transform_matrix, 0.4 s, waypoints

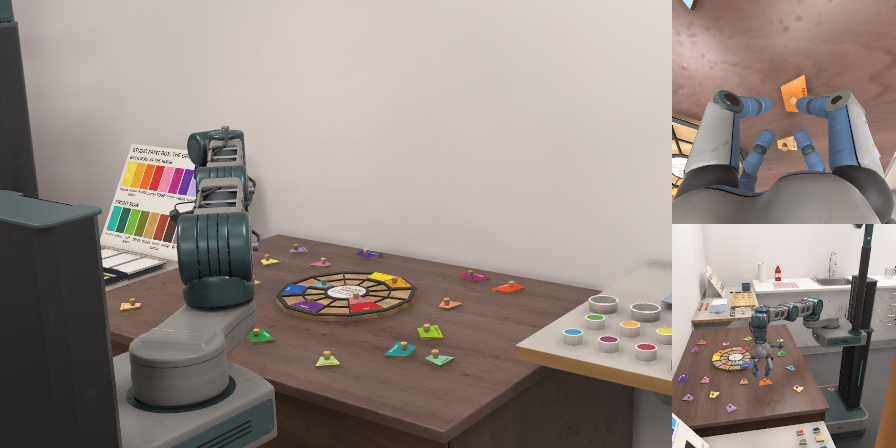R 574 471 912, 1 1 -100, 78 62 1, 49, tips 0 -34 157, 35 0 157, 0 34 158, -34 0 158. Base. Camera -790 -1042 1508, 73 63 -25, 64 -76 -5
matrix: -0.620 0.785 0.006 0.574 0.785 0.620 0.009 0.471 0.003 0.011 -1.000 0.912; gripper: 0.049; thumb: 0.000 -0.034 0.157; index: 0.035 0.000 0.157; middle: 0.000 0.034 0.158; ring: -0.034 0.000 0.158
base: 0.000 0.000 0.000

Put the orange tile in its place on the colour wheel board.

matrix: -0.773 0.634 0.006 0.560 0.634 0.773 0.009 0.490 0.001 0.010 -1.000 0.905; index: 0.034 0.000 0.157
